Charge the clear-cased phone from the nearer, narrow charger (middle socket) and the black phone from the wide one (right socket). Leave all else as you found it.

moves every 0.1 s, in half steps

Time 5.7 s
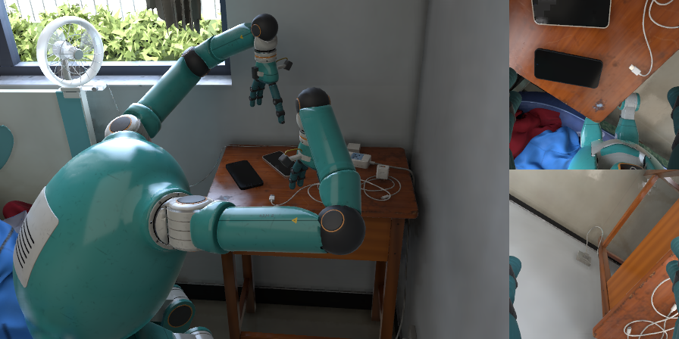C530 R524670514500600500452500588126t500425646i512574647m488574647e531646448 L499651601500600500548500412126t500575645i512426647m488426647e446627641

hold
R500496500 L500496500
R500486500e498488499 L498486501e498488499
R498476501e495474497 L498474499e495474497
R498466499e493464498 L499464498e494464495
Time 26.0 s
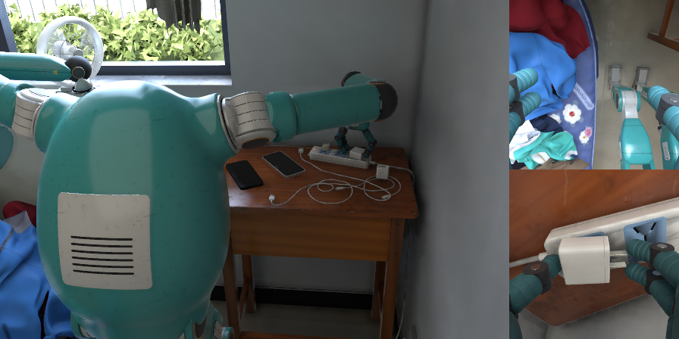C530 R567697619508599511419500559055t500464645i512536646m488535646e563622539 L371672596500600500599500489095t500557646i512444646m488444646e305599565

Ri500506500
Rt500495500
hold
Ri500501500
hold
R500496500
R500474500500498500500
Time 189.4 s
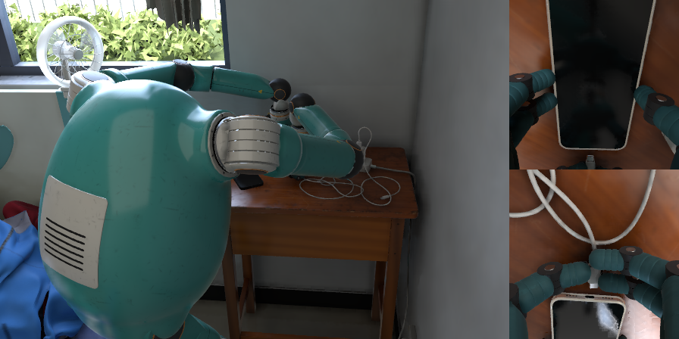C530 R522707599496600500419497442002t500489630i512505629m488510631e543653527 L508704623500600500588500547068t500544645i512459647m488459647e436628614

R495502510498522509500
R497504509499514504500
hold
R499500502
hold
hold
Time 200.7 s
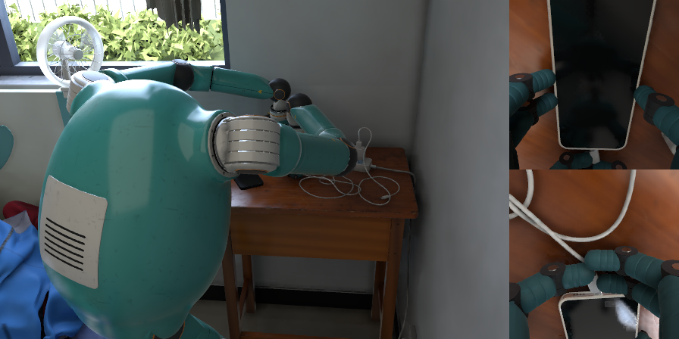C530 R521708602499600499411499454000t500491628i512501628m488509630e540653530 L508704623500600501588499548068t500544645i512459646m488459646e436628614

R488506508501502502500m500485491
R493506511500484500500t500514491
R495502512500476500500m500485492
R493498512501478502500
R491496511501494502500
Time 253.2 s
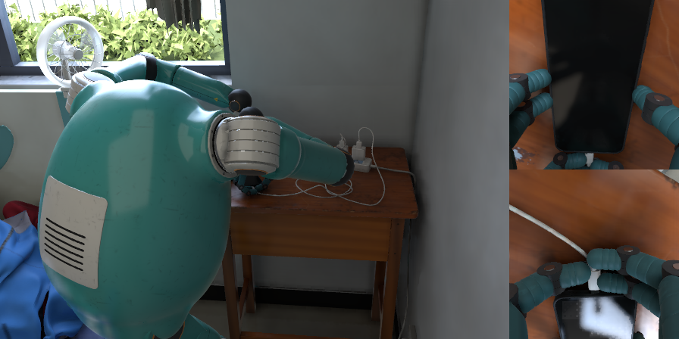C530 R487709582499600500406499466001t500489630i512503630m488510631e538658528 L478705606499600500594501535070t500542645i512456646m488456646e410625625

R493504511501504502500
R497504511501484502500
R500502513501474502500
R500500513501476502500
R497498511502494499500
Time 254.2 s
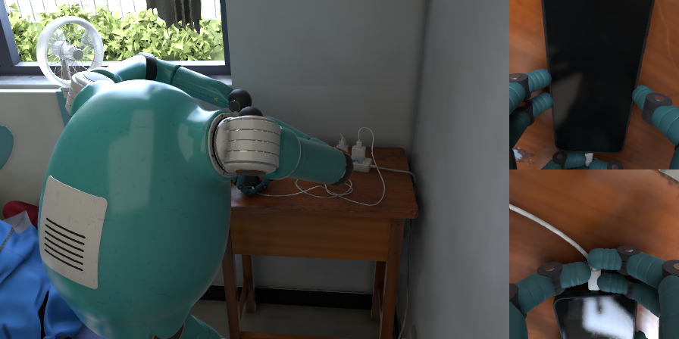C530 R486709582499600499406499465001t500489630i512503630m488510631e538659528 L478705606499600500594501535070t500542645i512456646m488456646e410625625

R502502512502474501500
R502500512502476501500
R497498511501496502500
R492498509501516502500
R490498507501524502500
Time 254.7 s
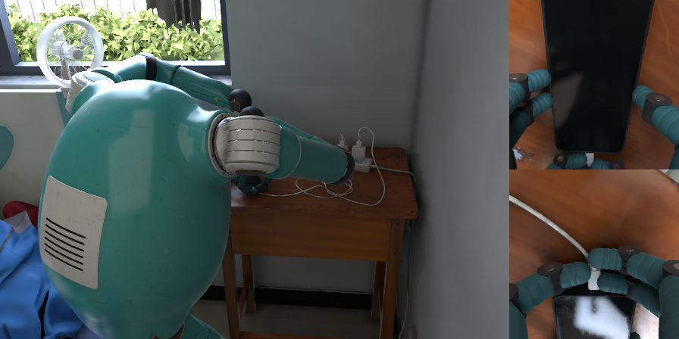C530 R487708582499600500408499461001t500489630i512504631m488510631e538658528 L478705606499600500594501535070t500542645i512456646m488456646e410625625

R490500507501524502500
R492504509500504500500
R497504511502484499500
R502502512501474502500
R502500512501476502500
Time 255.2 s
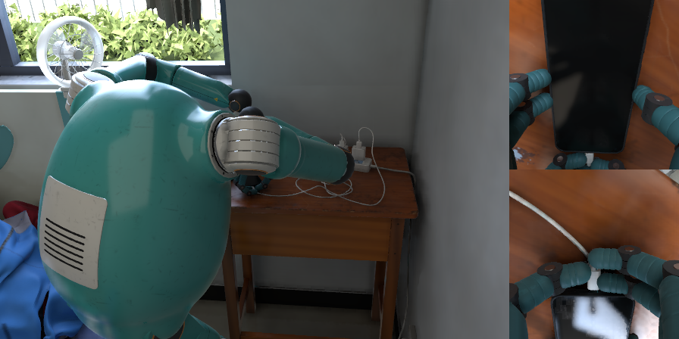C530 R487709582499600499410499456001t500489630i512504631m488509631e538658528 L478705606499600500594501535070t500542645i512456646m488456646e410625624

R497498511501496502500
R492496509502516501500
R490498507502524501500
R490502507501524502500
R494504508501504502500
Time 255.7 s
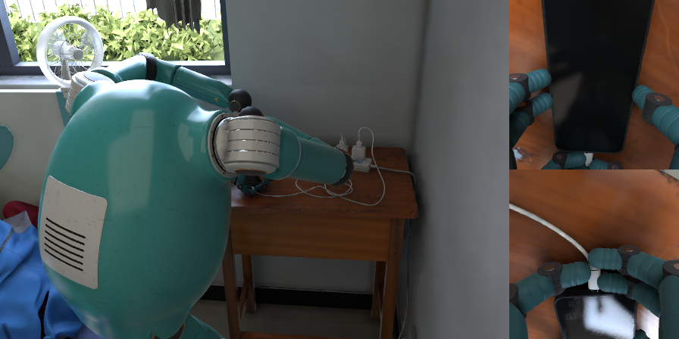C530 R486709582499600500405499468001t500489630i512504631m488510632e538659528 L478705606499600500594501535070t500542645i512456646m488456646e410625625

R499504511500484500500
R501502510500474500500
R502500512501476502500
R497498511501496502500
R492498509501516502500
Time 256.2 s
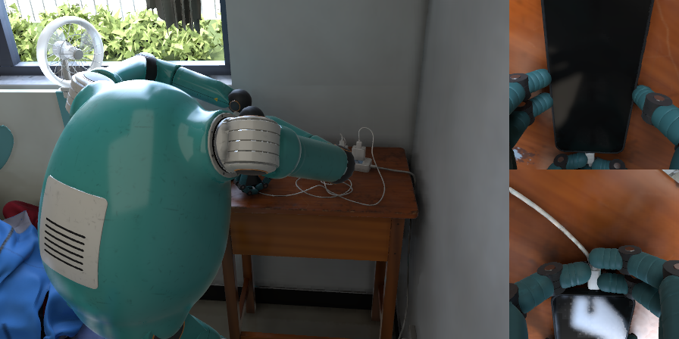C530 R487708582499600499411499455001t500489629i512504631m488510631e539657528 L478705606499600500594501535070t500542645i512456646m488456646e410625625

R490500507502524501500
R490502507502524501500
R492504509501504502500
R497504509500486500500
R498502509500486500500
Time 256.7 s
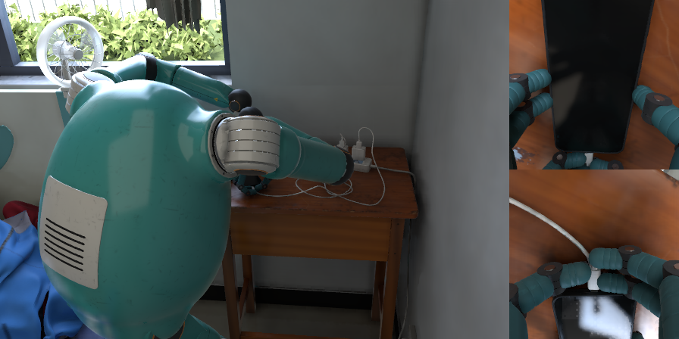C530 R487709582499600500407499462001t500489629i512504631m488510631e538658528 L478705606499600500594501535070t500542645i512456646m488456646e410625624

R497500509
hold
hold
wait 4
R497500511501488502500
R500500513501480502500
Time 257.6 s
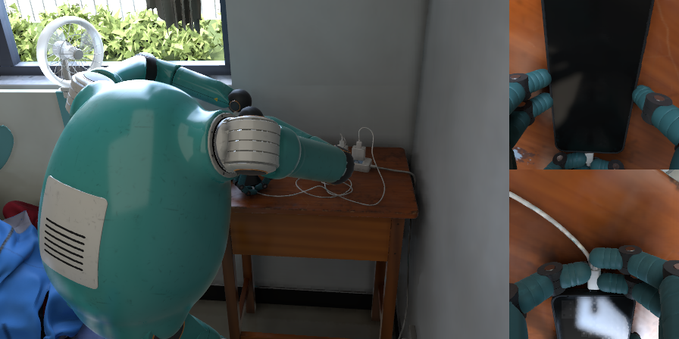C530 R487709582499600500408499460001t500489629i512505632m488509631e538657528 L478705606499600500594501535070t500542645i512456646m488456646e410625625

R497498511501490502500 L505508488
R495498510501506502500
R490500509502520501500
R488502510502522501500
R493504511501504502500
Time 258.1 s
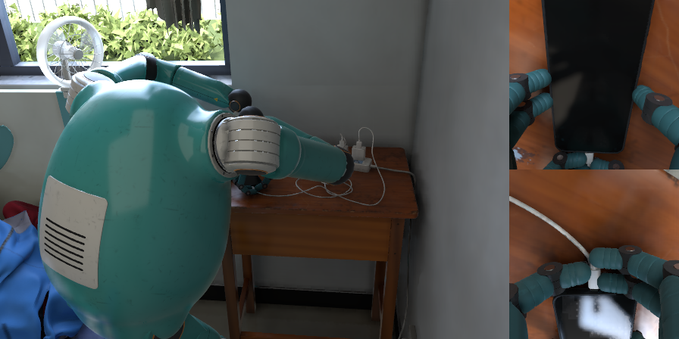C530 R487708582499600500407499462001t500489629i512505632m488510631e538658528 L478705606499600500594501535070t500542645i512456646m488456646e410625625

R498504513501482502500 Lt500471495i500528495
R500502515500472500500
R500500515500474500500
R496498514501496502500
R491498511502518501500 L507508488
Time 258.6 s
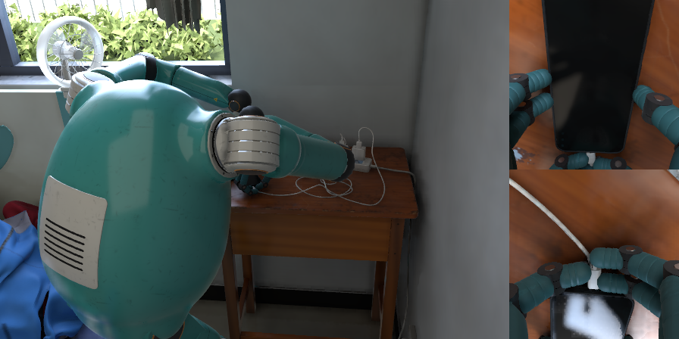C530 R487708583499600499413499451001t500489629i512505632m488510631e539656529 L478705606499600501594500535070t500543645i512456646m488456646e410625625

R488500508502526501500
R488502508501524502500 Lt500470493i500527496
R493504511501506502500
R498504513501484502500
R500502513501472502500
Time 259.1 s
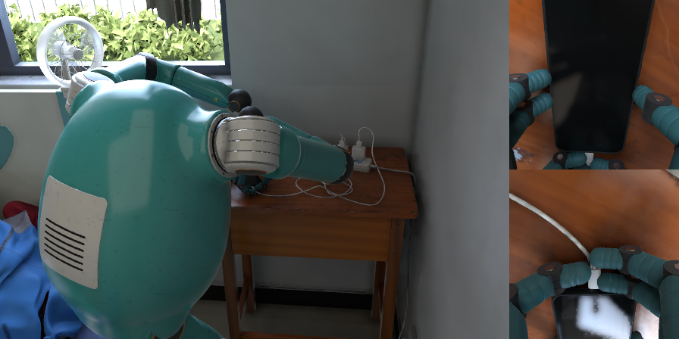C530 R487709583499600499409499459001t500489629i512505632m488510631e538657529 L478705606499600501594501535070t500543645i512456646m488456646e410625625

R500500515501474502500
R498500513502494501500
R492498509502516501500
R488500508501528502500
R488502508501526502500
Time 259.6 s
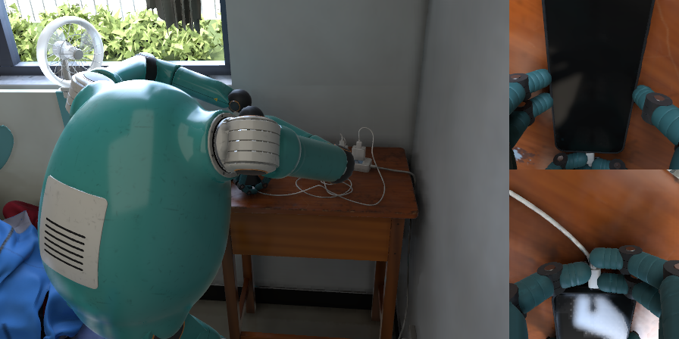C530 R487708583499600500408499460001t500489629i512505632m488510631e538657529 L478705606499600501594501535070t500543645i512456646m488456646e410625625

R493504511501504502500
R499504511500482500500
R502504512500472500500
R500502513501474502500
R497500511501496502500
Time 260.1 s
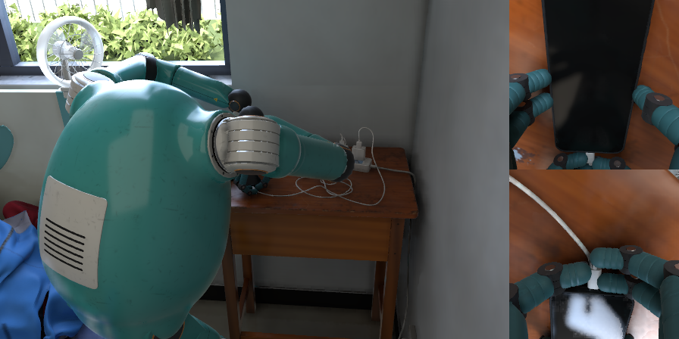C530 R487708583499600499414499450001t500489629i512505632m488510631e539656529 L478705606499600501594501535070t500543645i512456646m488456646e410625624

R492498509501518502500
R490500507502528501500
R490502507502526501500
R492504509501504502500
R497504511501482502500
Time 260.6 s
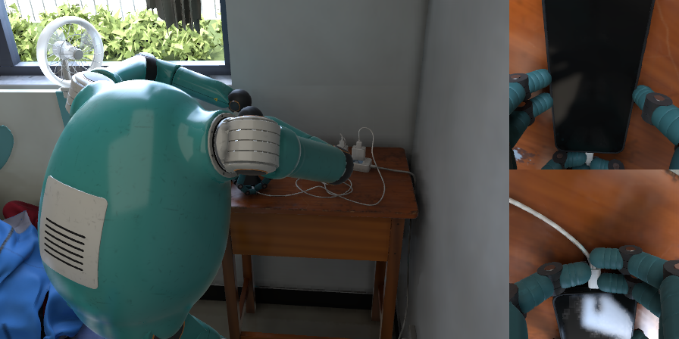C530 R486709583499600500407499463001t500489629i512505632m488510631e538658529 L478705606499600501594501535070t500543645i512456646m488456646e410625625

R502502512500472500500
R502500512500474500500
R497500511501494502500
R492498509501518502500
R490500507501528502500
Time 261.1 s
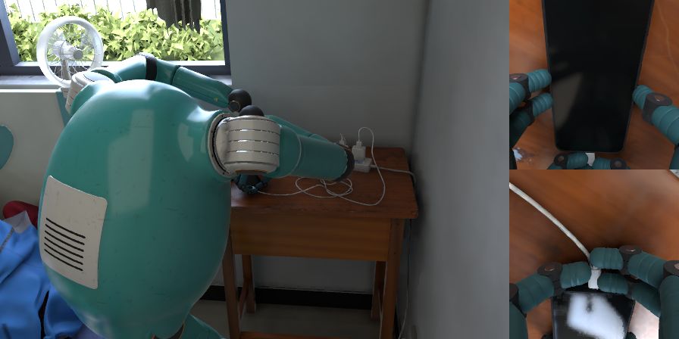C530 R487708583499600499411499455001t500489629i512505632m488510631e538657529 L478705606499600501594501535070t500543645i512456646m488456646e410625625

R490504507501526502500
R492504509502504501500
R499506511502482501500
R502504512501472502500
R502500512500474500500
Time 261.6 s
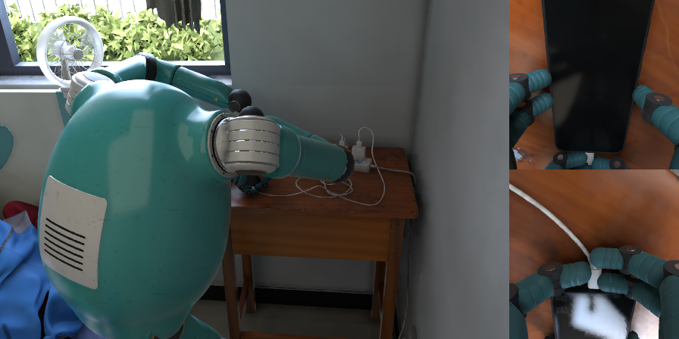C530 R487709583499600500410499456001t500489629i512505632m488510631e539657529 L478705606499600501594501535070t500543645i512456646m488456646e410625624

R497500511500496500500
R492498509501518502500
R490500507501526502500
R489502505501524502500
R492504509501506502500
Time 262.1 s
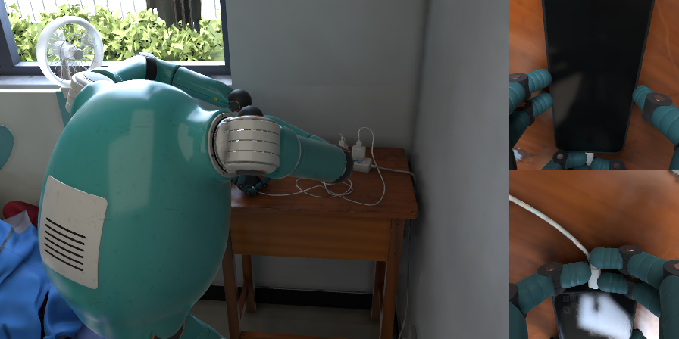C530 R486708583499600500407499464001t500489629i512505632m488510632e538658529 L478705606499600501594501535070t500543645i512456646m488456646e410625625

R497506509501486502500
R499502511502484501500
hold
R497500509500498500500
hold
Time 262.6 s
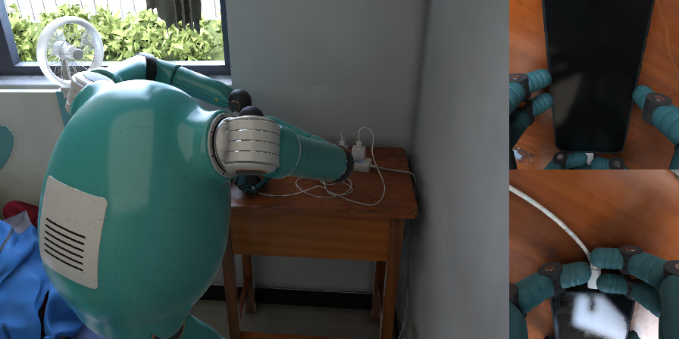C530 R486709583499600500410499457001t500489629i512505632m488509631e538657529 L478705606499600501594501535070t500543645i512456646m488456646e410625625

hold
R499502511502490501500
R500502513502482501500
R499500511501492502500
R495498510501506502500
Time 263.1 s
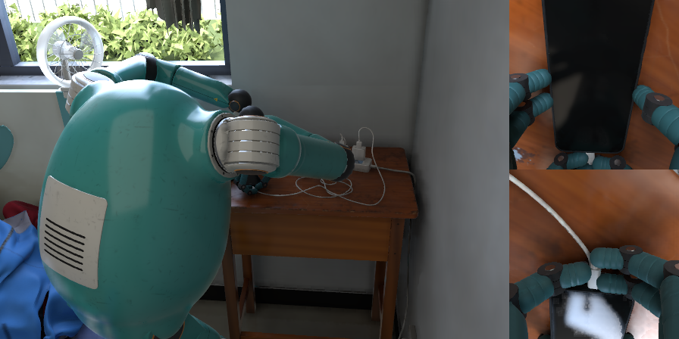C530 R487708583499600500413499451001t500489629i512505632m488509631e539656529 L478705606499600501594501535070t500543645i512456646m488456646e410625624

R492500509500516500500 L506508486
R492502509500520500500
R495504510501504502500
R499506511502484501500
R502504512502476501500
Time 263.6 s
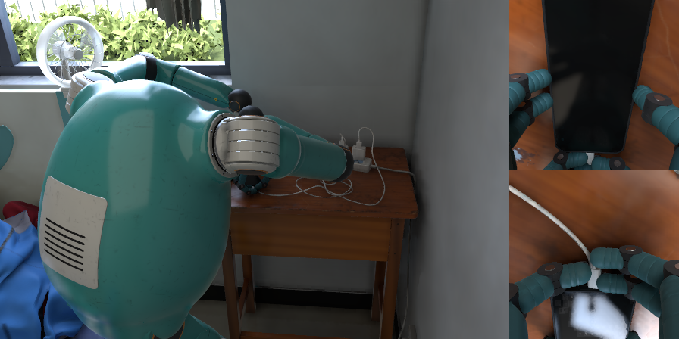C530 R487708583499600499410499456001t500489629i512505632m488509631e538657529 L478705606499600501594501535070t500543645i512456646m488456646e410625624

R502502512500480500500
R497500511500496500500
R494498508501514502500
R492500507501524502500
R490502507501522502500
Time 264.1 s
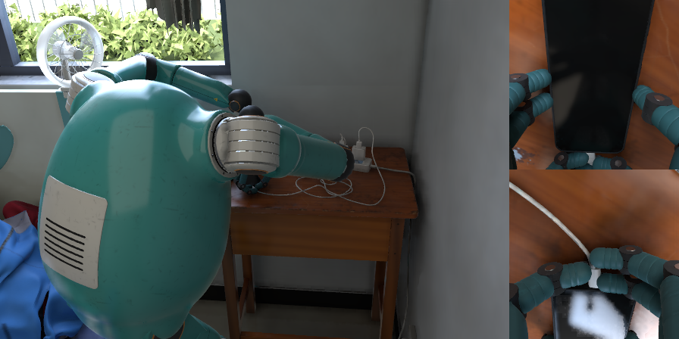C530 R487708584499600500410499456001t500489629i512505632m488509631e538657529 L478705606499600501594501535070t500543645i512456646m488456646e410625625

R494504508501504502500
R499506511501486502500
R502504512500476500500
R502502512502478499500
R497500511502496501500
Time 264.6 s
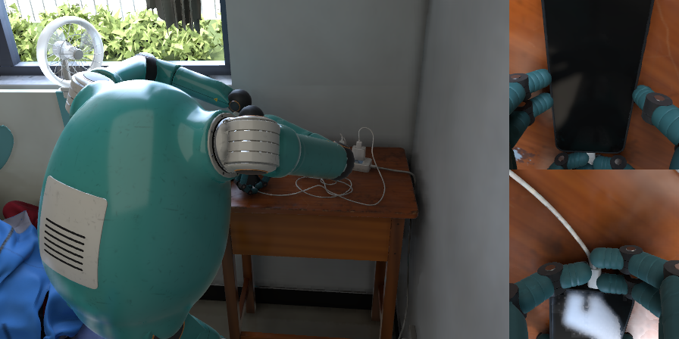C530 R487708584499600499414499448001t500489629i512505632m488509631e539656530 L478705606499600501594501535070t500543645i512456646m488456646e410625624

R494498508501514502500
R492500507501522502500
R490502507501522502500
R494504508500504500500
R497506509500486500500
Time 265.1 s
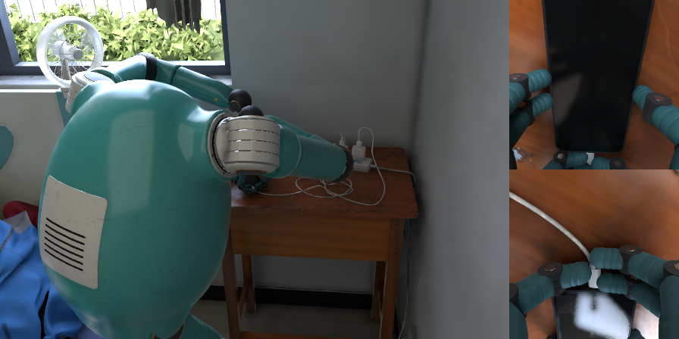C530 R487708583499600500409499459001t500489629i512505632m488509631e538657529 L478705606499600501594501535070t500543645i512456646m488456646e410625625

R499504511501478502500
R502502512501478502500
R497500511501496502500
R494498508501514502500
R490500507501522502500
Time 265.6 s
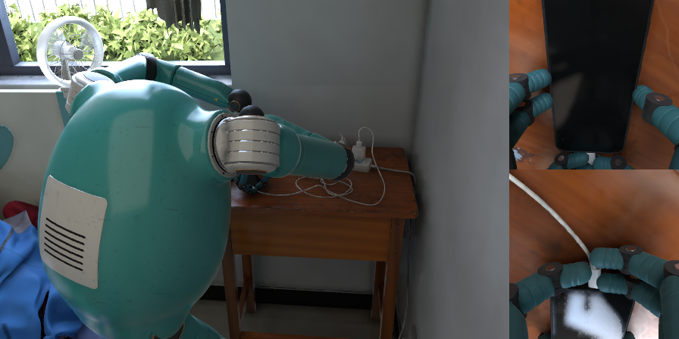C530 R487708584499600500413499452001t500489629i512505632m488509631e539656529 L478705606499600501594501535070t500543645i512456646m488456646e410625625

R490502507500522500500
R494504508502504501500
R497506509502486501500
R497504511501488502500
R497502511
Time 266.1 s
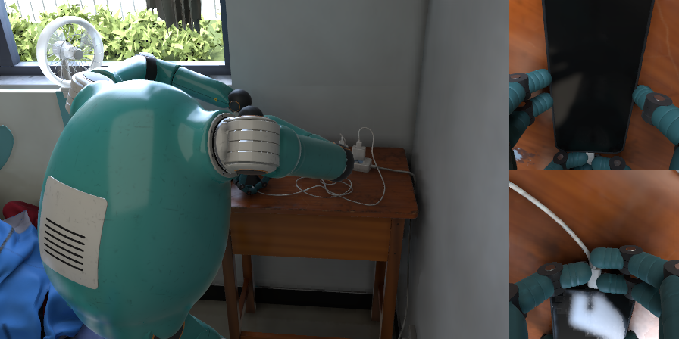C530 R487708584499600500411499454001t500489629i512505632m488509631e538656529 L478705606499600501594501535070t500543645i512456646m488456646e410625624

hold
hold
R499500502 L502504493
R503498495i500487490m500484491 L499500498t500477496i500521498m500521498
R503500495500498500500t500511492i500493493m500489494 L500498500t500492499i500507500m500507500
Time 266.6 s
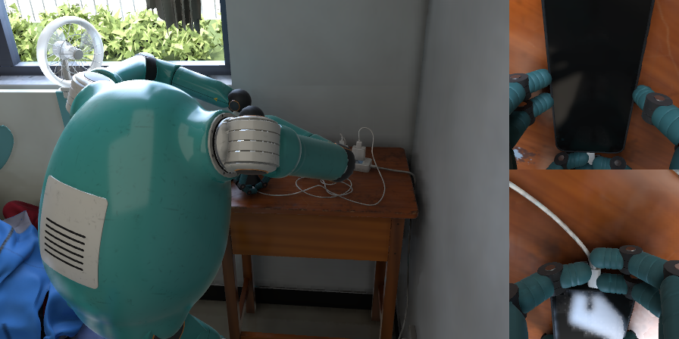C530 R487708583498600501412499453001t500489629i512505632m488509631e539656529 L478705606500600500594500534070t500543645i512456646m488456646e409625625

R503500495t500500498i500504497m500501497 L498498501t500501500i500499500m500499500
Rt500492500i500512499m500508499 Lt500501500i500498500m500497500
Rt500491500i500512499m500510499 Lt500502500i500496500m500496500
R499500498t500491501 L500498500t500503500i500496500m500496500
R499496498t500496501m500504501 L500496500t500512500i500490500m500490500
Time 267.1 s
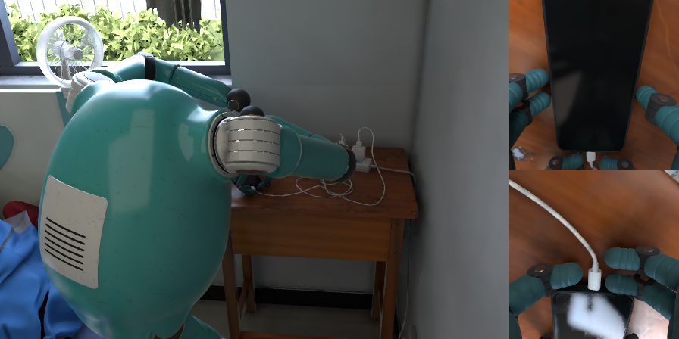C530 R487708582499600500412499453020t500481629i512517630m488518630e539656528 L478704606500600500594500534077t500547645i512452646m488452646e409625625

R501486498t500499500i500501500 L500486500t500510500i500492500m500493500
R503476495t500501500 L500476500i500495500m500495500
R502462493 L502460499t500502500
R504454493e518460511 L499452498
R501468496e516460510 L500468500
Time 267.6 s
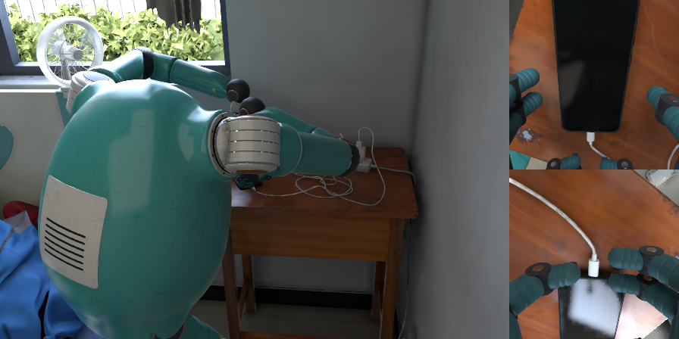C530 R488700581499600501412499453021t500480629i512519630m488519631e542651529 L478696606501600500594499534094t500556645i512445646m488445647e408620625

hold
R500500500
hold
R502494499 L498498501
R505468496e512478505 L490486501
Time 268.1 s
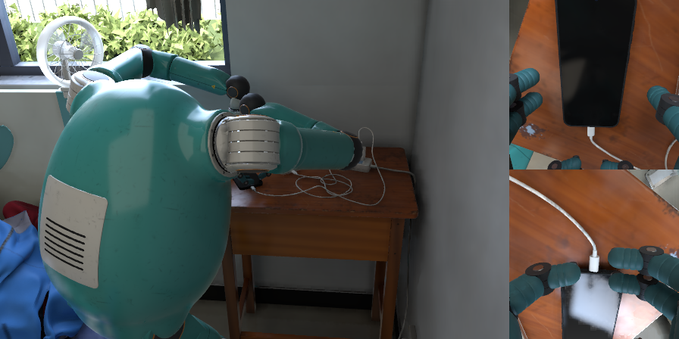C530 R488698581498600500412499453021t500481629i512519630m488519631e543649530 L478694606500600500594500534094t500556645i512445646m488445647e408619625

R513440494500502500500e525448507 L482474503
R520440492502512499500e529448498 L478468504
R526454490504520501500e531456486 L478468504
R533468490506524500500e535462479 L480470504
R537474491506528500500e534474473 L480468502
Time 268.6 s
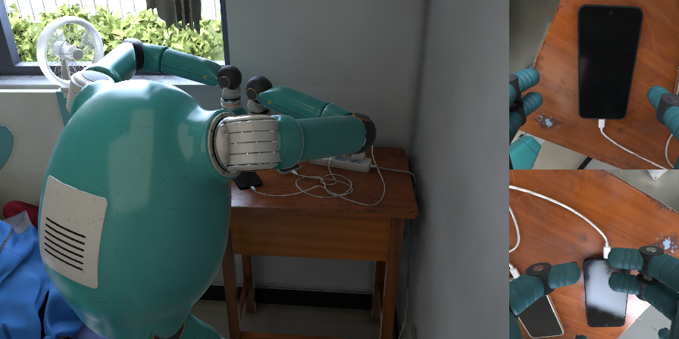C530 R494684579499600504406500465021t500481629i512519630m488519631e551636528 L473686607501600500594499534094t500556645i512445646m488445647e401614626

R539478490507532502500e530486468 L478468503
R538478488509532502500 L478468504
R537478491508532500500 L480468504
R537476491506532500500 L480468504
R537476491508530500500 L478468504
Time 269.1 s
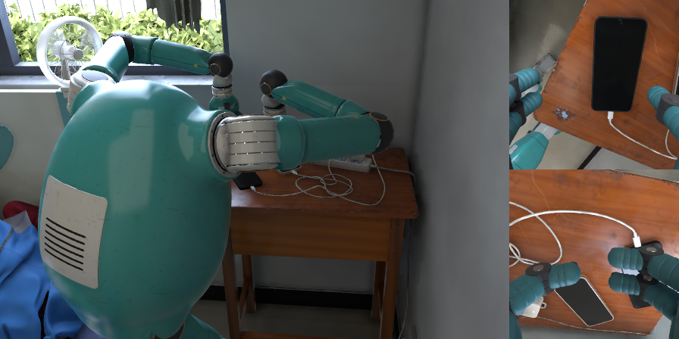C530 R504678576500599511400501492021t500481629i512519630m488519631e559633519 L467678608501600500594499534094t500556645i512445646m488445647e395609626

R537478491508530500500 L478468503
R537478491508532500500 L480468502
R537476491508532500500 L482470501
R537476491506532500500 L488482502
R535480491506528500500 L496494501
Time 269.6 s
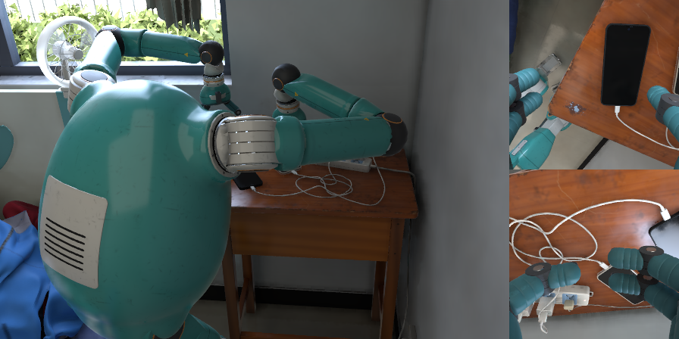C530 R515671574505598519403500525021t500481629i512519630m488519631e564630511 L462669608501600500594499534094t500556645i512445646m488445647e389604626

R522488496504518501500
R508496498
hold
hold
hold
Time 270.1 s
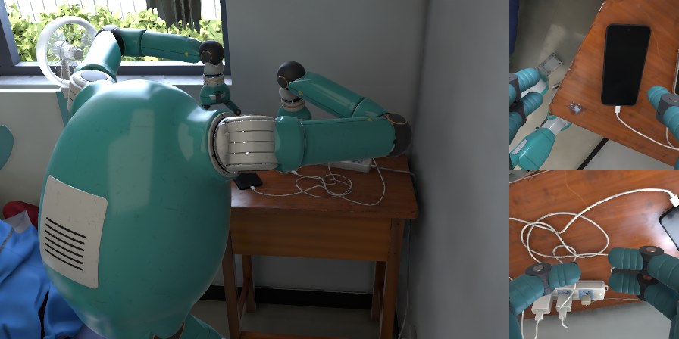C530 R518669573506598520405499533021t500481629i512519630m488519631e565630509 L462669608500600500594500534094t500556645i512445646m488445647e389604626

hold
hold
hold
hold
hold
